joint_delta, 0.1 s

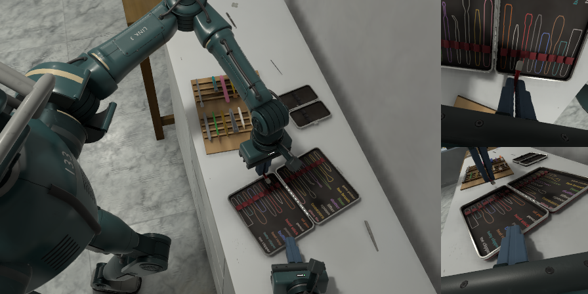R joints 63 7 -71 47 -52 64 -88, 536 100 818, -19 90 -39, 98 21 1, 0. L joints 109 54 -121 105 97 -71 -7, 450 269 843, 1 -1 -100, -82 -58 0, 5. Torso joints 311. Base. Camera 422 -244 1747, -8 52 -85, 99 16 1

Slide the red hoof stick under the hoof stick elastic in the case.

R500498496495496501500501 L468408529426524510541495 B500500500
